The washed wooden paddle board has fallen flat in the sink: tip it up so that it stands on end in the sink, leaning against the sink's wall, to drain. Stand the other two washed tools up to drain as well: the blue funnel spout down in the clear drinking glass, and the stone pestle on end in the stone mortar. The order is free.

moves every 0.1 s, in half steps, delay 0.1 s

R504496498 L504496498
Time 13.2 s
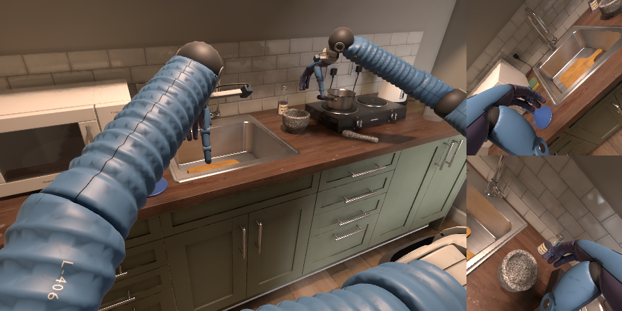C529 R586579529500600500462500593116t515473639i523611642m506611642r489611637e705579483 L478576396500600500538500407116t515527639i523389642m506389642r489388637e461557258

hold
Rr500488501
R503498500r499450491 L501496499
Ri501500500r500428464
Rr502439437
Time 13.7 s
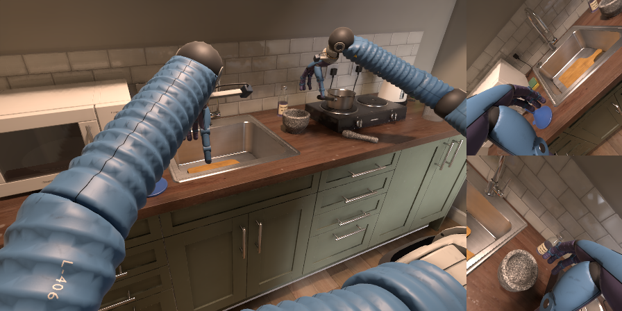C529 R586580529500600500462500593116t515473639i523611642m506611642r489575634e705579483 L478576396500600500538500407116t515527639i523389642m506389642r489388637e461556258

R503496497r502472446
hold
Rr501500492
hold
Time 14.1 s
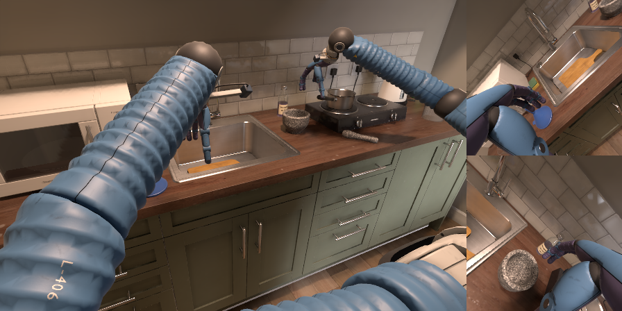C529 R586580529500600500462500593116t515473639i524611642m506611642r491531572e705579483 L478576396500600500538500407116t515527639i523389642m506389642r489388637e461557258

R527484495500510503500t500503501i500496500m500496500
R565464486500524506500t500507502i500493500m500493500
R593462479500534506500t500509502i500490500m500490500
R601478476500536506500t500511502i500490500m500490500
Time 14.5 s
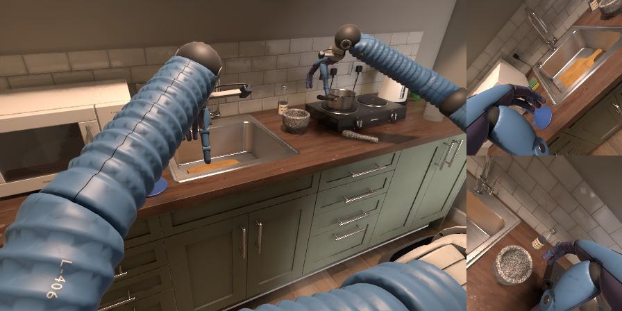C529 R594576527498600500473499596113t515477640i524605642m506606642r491531571e709578482 L478576396501600500538500407116t515527639i523389642m506389642r489388637e461557258

R600504478500538506500t500509503i500490500m500489500 L504496498
R598520479500538506500t500510502i500490500m500489500e581500480
R598530479499538504500t500511500i500490500m500489500e591488472
R600534478500538506500t500511499i500489500m500490500e595476465
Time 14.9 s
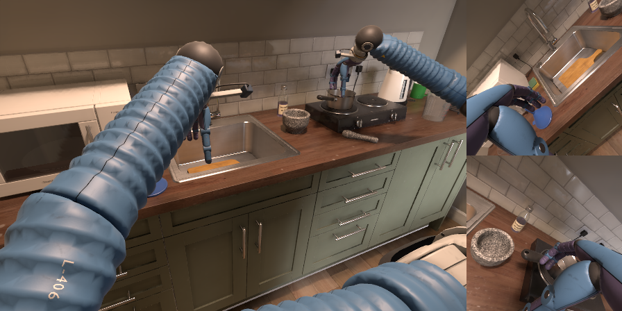C529 R613577523493600502500498600085t515491644i524592642m506591642r491531571e726578479 L478576396500600500538500407116t515527639i523389642m506389642r489388637e461557258

R601540476500538506500i500495500m500495500e591486464
R601544476497538506500t500502500i500495500m500495500e588488461
R598552479497536506500t500503498i500496500m500496500e581504463
R594550481500534506500t500505499 L501494499
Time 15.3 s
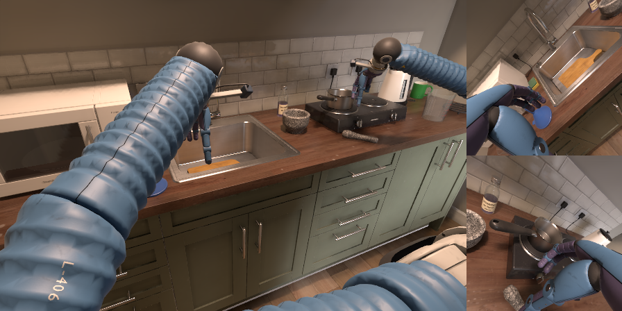C529 R634587519490599504527499596071t515497643i524583642m506583642r491531571e746575471 L479576396501600500538500407116t515527639i523389642m506389642r489388637e461557258

R586568481499528504500t500501500i500499500m500499500
R573574483500522503500t500504501i499495499m500495499r500501498
R556586486499514501500t500500499i500499500m500499500r500500499
R539596490
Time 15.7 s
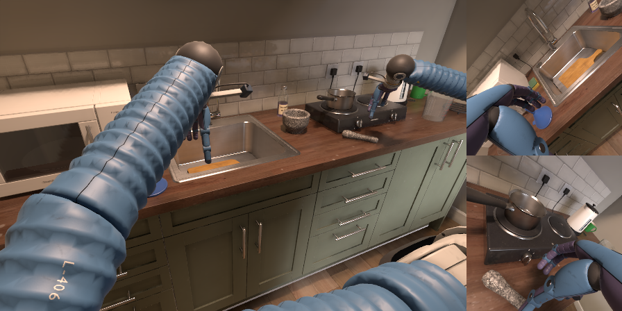C529 R650601516487599507545499590062t515501644i523578642m506578642r491532570e761580463 L478576396500600500538500407116t515527639i523389642m506389642r489388637e461557258

R524576495499502499500t500508502i500497500m500497500r500500499
R511536497t500502500i500501500m500501500r500500501
Rr500500501
Rt500497499
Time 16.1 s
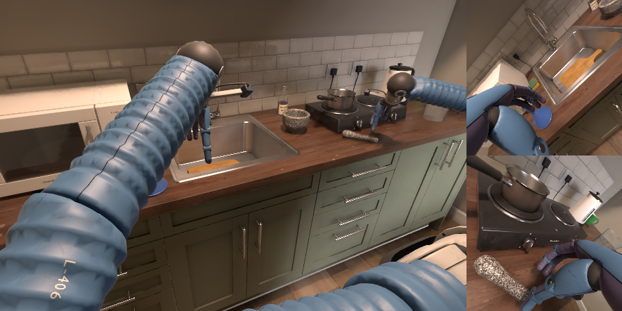C529 R654614515488599506546500589058t515505644i524578642m506578642r491531570e767587460 L479576396500600500538500407116t515527639i523389642m506389642r489388637e461557258

hold
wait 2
R504496498
R504494498
hold
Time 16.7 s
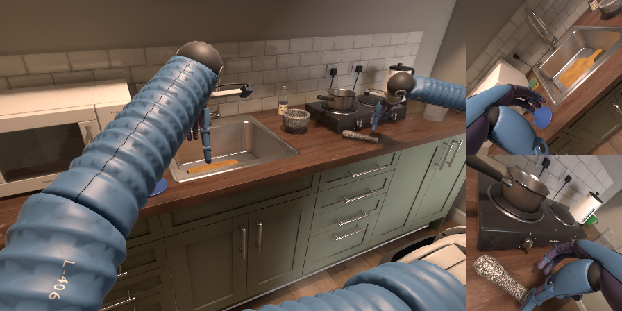C529 R654614515488599506546500589062t515503643i524580642m506580642r491531571e767586460 L478576396500600500538500407116t515527639i523389642m506389642r489388637e461557258

hold
hold
R501520499t500502500i500498500m500498500
R501544496t500505500i500495500m500495500
R501552496
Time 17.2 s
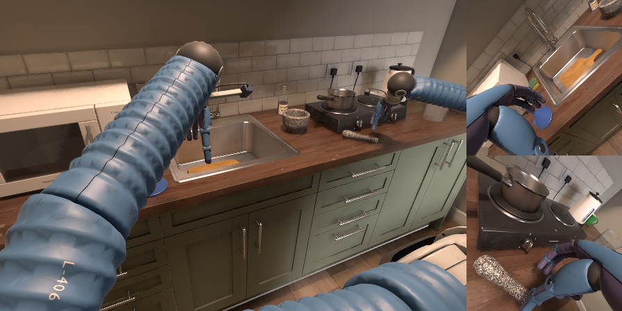C529 R654615515488599506546500589061t515503643i524579642m506579642r491531571e767587460 L478576396500600500538500407116t515527639i523389642m506389642r489388637e461557258

R503546497t500504500i500495500m500495500
R503540500t500506501i500496499m500497499r500500499e506508497
R501538499t499500500i500499500m500499500r500500499e504508498
R501522499r499500500
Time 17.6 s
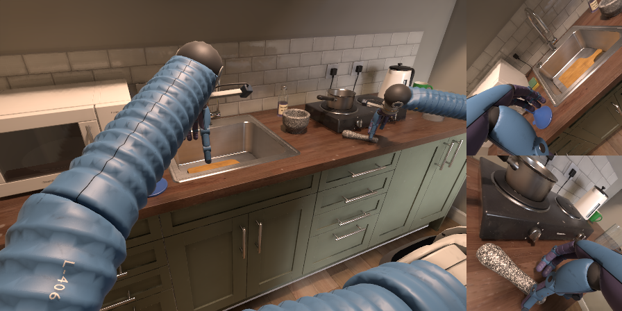C529 R654625514488599506546500589047t515511644i524573642m506573642r491531571e768590459 L478576396500600500538500407116t515527639i523389642m506389642r489388637e461557258

Rr500500501
Rt500499500
hold
hold
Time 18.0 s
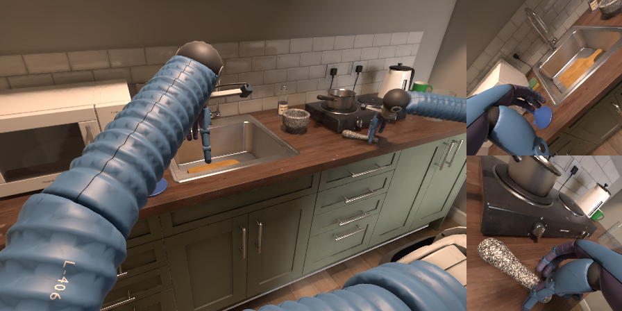C529 R654628515488599506546500589049t515510644i524573642m506573642r491531571e769591459 L478576396500600500538500407116t515527639i523389642m506389642r489388637e461557258

Rt500503500i500497500m500497500
Rt500504500i500495500m500495500
Rt500505500i500495500
Rt500505500i500495500m500495500
Rt500505500i500495500m500495500
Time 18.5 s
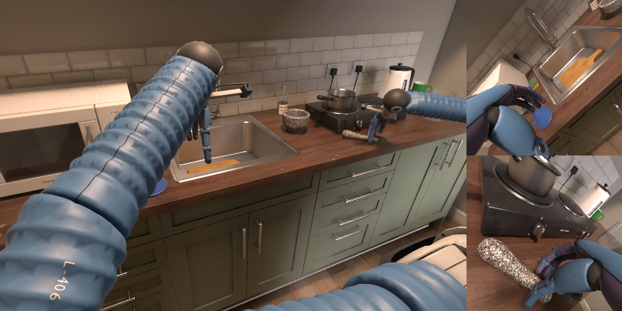C529 R654629514488599506546500589037t515515644i524567642m506568642r491531571e769591459 L478576396500600500538500407116t515527639i523389642m506389642r489388637e461557258

Rt500505500i500495500m500495500
Rt500501500i500495500m500495500
Rt500499500i500495500m500495500
Ri500495500m500495500
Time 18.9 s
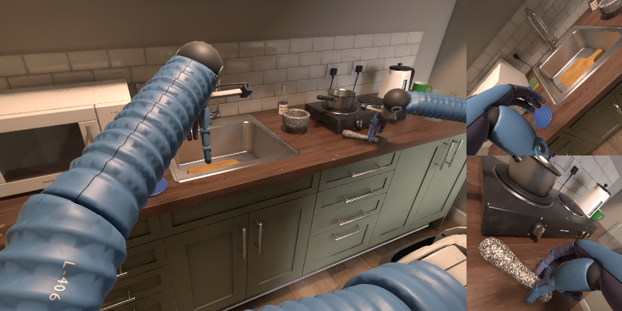C529 R654628514488599506546500589029t515518644i524561642m506562642r491531571e769591459 L478576396500600500538500407116t515527639i523389642m506389642r489388637e461557258

Rt500506500i500498499m500499499r500500499
Rt501520500i499495497m500495497r500501497
Rt502531499i498490496m500491495r500500496
Rt502531498i497486495m500487494r500500496
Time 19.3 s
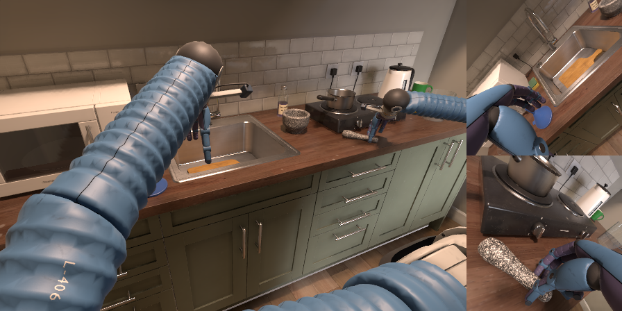C529 R654628514488599506546500589025t515521644i524561642m506561642r491532569e769591459 L478576396500600500538500407116t515527639i523389642m506389642r489388637e461557258

Rt502531498i497484495m500485494r500500496
Rr500501496
Ri498484494r500501496
Rr500501497
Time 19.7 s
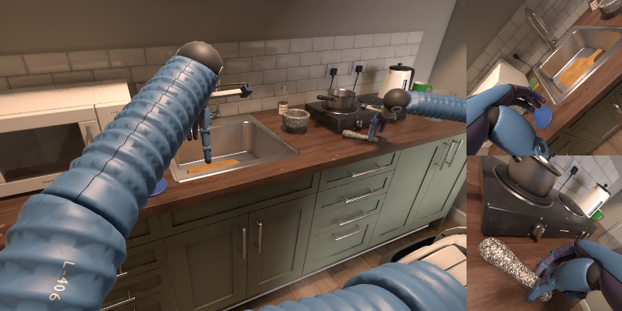C529 R654628514488599506546500589023t514523645i523561642m507561642r491533563e769591459 L478576396500600500538500407116t515527639i523389642m506389642r489388637e461557258

Rr500501497
hold
R499490499497496494500r500501497
R490478496491492481500
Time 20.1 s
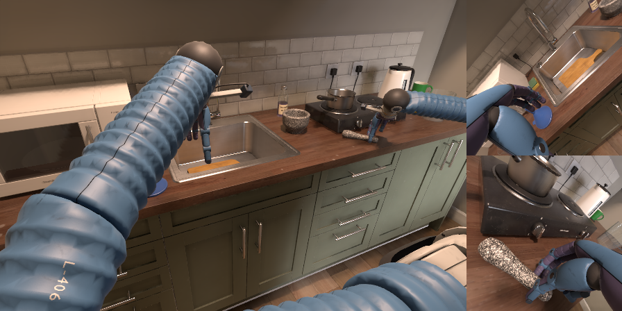C529 R654628514488599506546500589023t514523645i524561642m507561642r491534560e769591459 L478576396500600500538500407116t515527639i523389642m506389642r489388637e461557258

R480468495486490471500t503530498r500502498
R476464494484490467500e431462542
R474464493486488465500e429446538
R473462494486488465500e431436534
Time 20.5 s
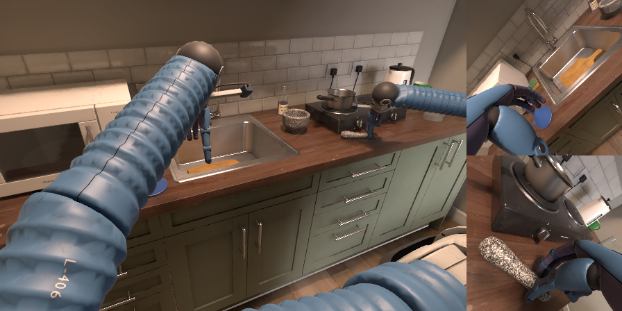C529 R650622513512599495539500592023t515523645i524561642m507561642r491536558e756583467 L478576397500600500538500407116t515527639i523389642m506389642r489388637e461557258

R473464494486488465500e428430531
R472466496487488467500e423422524
R467468494489488465500e417408519
R467470494489488465500e414396511 L504496498
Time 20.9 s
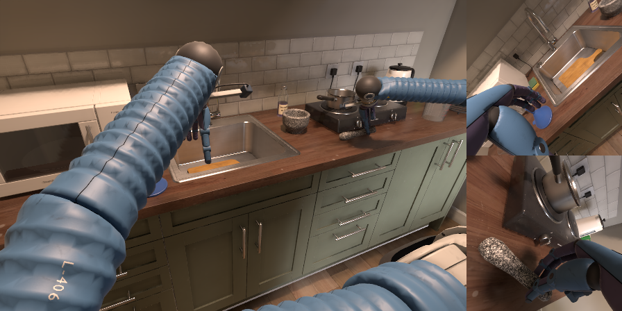C529 R646616512533594489532500595023t515523645i524561642m507561642r491536558e745571471 L478576396500600500538500407116t515527639i523389642m506389642r489388637e461557258

R464468494489490465500e407390504
R464470494490490466500e404396498
R461472492491488465500e396404494
R461474492491488465500e394416492
